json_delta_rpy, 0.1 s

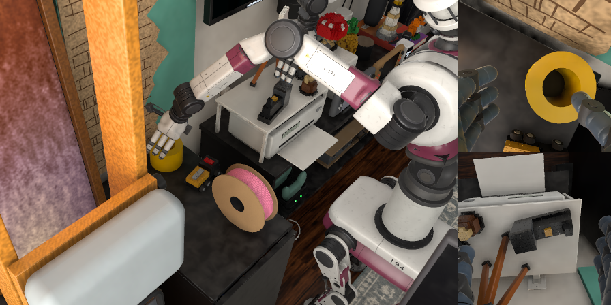R 528 61 324, 0 0 -100, 0 100 0, 126, tips 0 -75 145, 23 74 147, 0 74 147, -23 74 147. L 716 470 133, 38 10 -92, 37 -93 6, 78, tips 0 49 145, 23 -47 147, 0 -47 147, -23 -47 147. Camera -121 1204 1206, 43 -56 -71, -74 -67 8

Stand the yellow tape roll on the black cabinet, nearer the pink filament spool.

{"right": {"position": {"x": 0.0, "y": -0.1, "z": 0.0}}, "left": {"position": {"x": 1.1, "y": -0.4, "z": -1.0}}}
